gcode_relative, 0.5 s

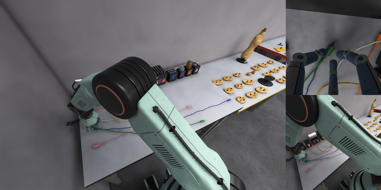R 457 350 48, 16 9 -98, 91 -39 11, 21, tips 0 -24 147, 13 8 146, -14 8 147. Base. Camera 47 181 681, 62 -24 -75, -37 -93 0

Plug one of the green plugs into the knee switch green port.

G91 G1 X-6.2 Y-5.7 Z4.8 A7.8 B-13.0 C8.6 S21.5
